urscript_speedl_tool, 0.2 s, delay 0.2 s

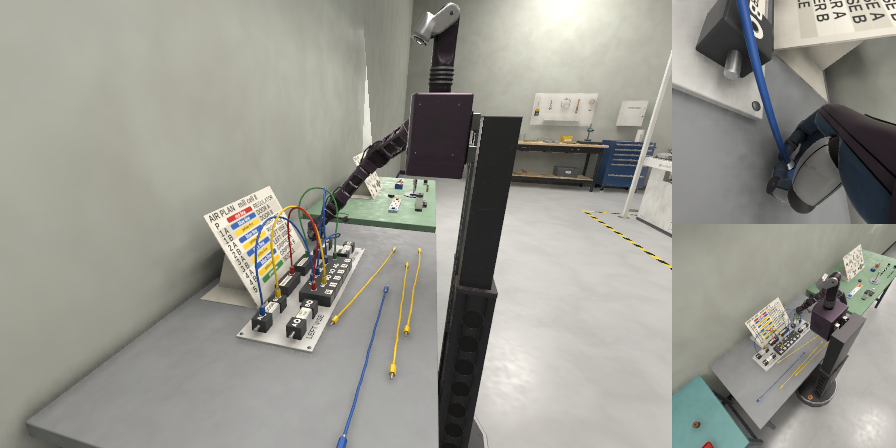R -82 538 1389, -19 96 22, -75 0 -66, 0, tips 15 29 90, 16 44 91, 6 37 60, -8 34 54, -18 33 49. Base. Camera 541, 1 31 95, 100 -2 0

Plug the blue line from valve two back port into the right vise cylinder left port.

speedl(in_tool([0.000, 0.000, 0.000, 0.00, 0.00, 0.00]), a=5)
rq_move(255)
set_thumb([-0.004, 0.005, -0.001])
set_index([0.000, 0.000, 0.000])
set_middle([0.000, 0.000, -0.008])
set_ring([0.000, 0.000, -0.005])
set_little([0.005, 0.003, -0.006])
set_base([0.000, 0.000, 0.00])
